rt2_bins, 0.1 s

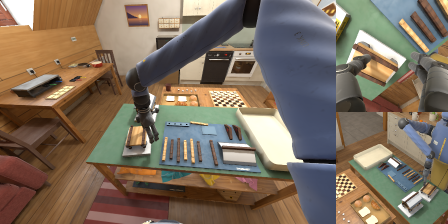R 570 119 942, 1 0 -100, -80 -60 0, 103, tips 0 -68 177, 15 58 178, -15 58 178. Base. Camera 141 -27 1480, 76 5 -65, 4 -100 -2

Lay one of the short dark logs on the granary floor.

0 126 118 127 127 128 141 113 128 131 128 128 125 128 128 125 128 128 128 128
